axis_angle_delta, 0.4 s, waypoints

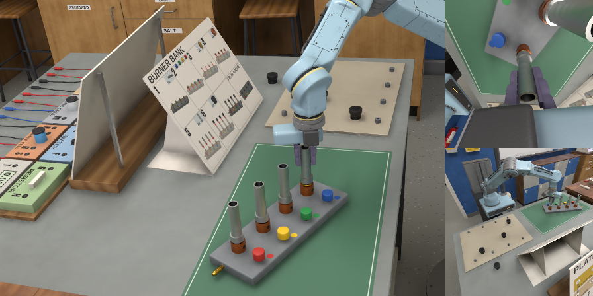R 493 393 114, 0 0 -100, 96 29 0, 21. Base. Camera 257 1522 860, 31 -80 -52, -95 -30 -11

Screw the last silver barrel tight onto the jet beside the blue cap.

position: -0.1 0.3 -0.1; rotation: 0.00 0.00 -1.00 18.3; gripper: 1.2
base: 0.0 0.0 0.0
